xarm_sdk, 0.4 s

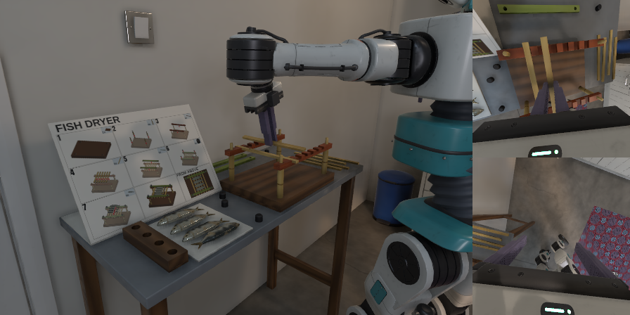R 339 -272 263, 0 0 -100, -77 -64 0, 128. L 342 378 166, 15 -25 -96, 50 -81 29, 14. Base. Camera -530 732 412, 92 -25 -31, -27 -96 0
right.set_servo_cartesian([339.2, -271.9, 262.7, -179.8, 0.1, -50.0])
right.set_gripper_position(850)
left.set_servo_cartesian([342.3, 377.6, 165.7, 163.2, 0.2, 31.7])
left.set_gripper_position(91)
base.move(0.0, 0.0, 0.0)

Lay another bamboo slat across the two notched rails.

right.set_servo_cartesian([339.6, -271.9, 262.8, -179.9, 0.0, -50.0])
left.set_servo_cartesian([338.2, 383.3, 157.4, 163.2, 0.2, 31.7])
left.set_gripper_position(0)
base.move(-0.3, 0.0, 0.0)
